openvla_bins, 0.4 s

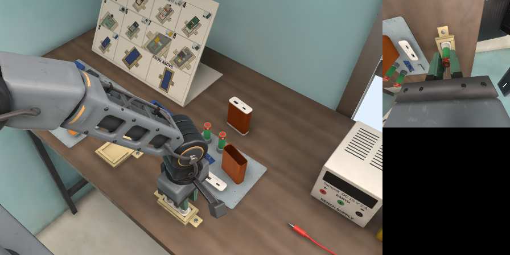R -14 147 743, 1 66 75, -65 58 -49, 17. Camera 732, -1 -66 -75

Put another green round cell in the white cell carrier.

128 128 128 128 128 128 79
